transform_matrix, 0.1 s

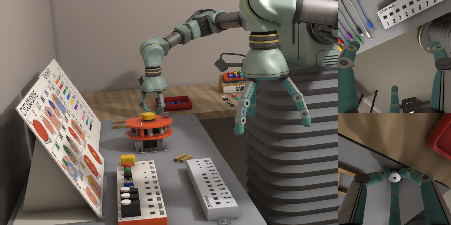R 447 -428 15, 0 0 -100, -99 15 0, 20, tips 0 -18 146, 16 9 146, -15 9 146. L 378 508 209, 0 0 -100, 0 -100 0, 142, tips 0 82 147, 71 -41 147, -71 -41 147. Base. Camera 780 1525 494, -19 -95 -23, -98 21 -6
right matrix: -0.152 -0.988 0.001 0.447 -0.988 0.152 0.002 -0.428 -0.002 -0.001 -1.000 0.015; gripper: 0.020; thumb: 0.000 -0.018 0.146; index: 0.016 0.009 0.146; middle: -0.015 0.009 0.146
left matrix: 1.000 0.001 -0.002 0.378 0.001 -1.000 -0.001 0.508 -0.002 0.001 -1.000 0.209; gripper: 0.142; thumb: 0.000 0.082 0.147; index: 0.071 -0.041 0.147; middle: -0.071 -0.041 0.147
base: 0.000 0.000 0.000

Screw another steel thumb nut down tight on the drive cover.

right matrix: -0.152 -0.988 0.001 0.447 -0.988 0.152 0.002 -0.428 -0.003 -0.001 -1.000 0.016; gripper: 0.005; thumb: 0.000 -0.011 0.144; index: 0.008 0.005 0.142; middle: -0.007 0.004 0.142
left matrix: 1.000 0.001 -0.003 0.378 0.001 -1.000 -0.001 0.508 -0.003 0.001 -1.000 0.209
